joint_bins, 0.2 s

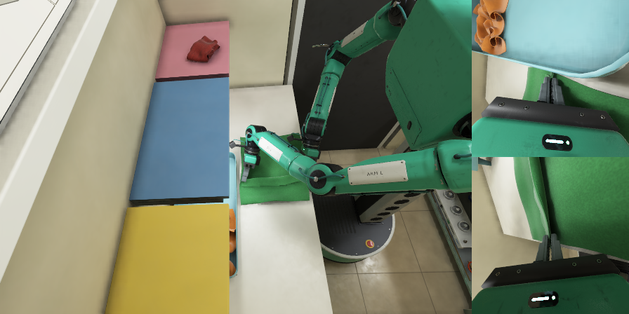R joints 13 36 -70 109 30 -33 69, 350 0 32, 23 69 -69, 1 -71 -70, 5. L joints 44 -11 -76 44 5 -98 54, 612 8 32, 30 64 -70, 1 -74 -67, 5. Torso joints 826. Base. Camera 580 471 1027, 6 -50 -86, -100 2 -8

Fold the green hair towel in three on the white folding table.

128 130 130 135 128 122 130 16 129 131 129 137 128 121 127 14 128 128 128 128
